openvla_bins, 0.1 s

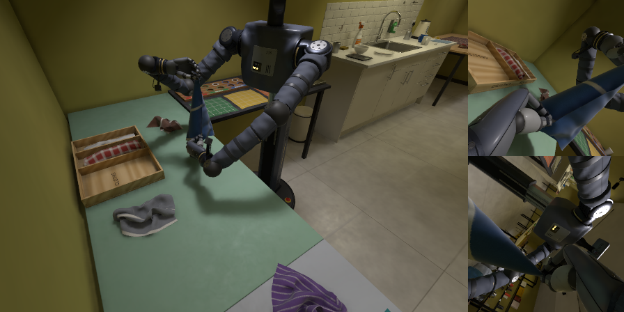R -152 -319 938, 72 51 -47, 68 -43 59, 0, tips 13 44 124, 20 51 126, 4 48 125, -12 47 122, -28 49 110. L -154 -84 1037, 15 -54 82, 99 11 -12, 0, tips 13 -44 125, 17 -51 126, 4 -48 126, -12 -47 122, -27 -49 109. Base. Camera 732, 2 -79 -61

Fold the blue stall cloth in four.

128 128 128 128 128 128 1 128 128 128 128 128 128 128 128 128 128 128 128 128 128 128 128 128 128 128 128 128 0 128 128 128 128 128 128 128 128 128 128 128 128 128 128 128 128 128 128
